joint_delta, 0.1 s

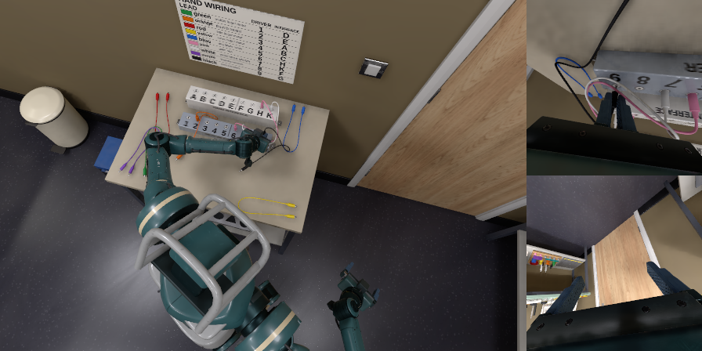R joints 80 88 -109 136 -160 49 -103, 409 -330 99, 71 0 -71, 0 100 0, 110. L joints 39 58 -55 110 21 -70 71, 538 326 74, 68 22 -70, -30 95 0, 10. Torso joints 391. Base. Camera 63 -134 1344, 26 24 -93, 74 -68 3

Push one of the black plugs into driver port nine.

R500499500500501501499500 L498497498494500503499490 B500500500
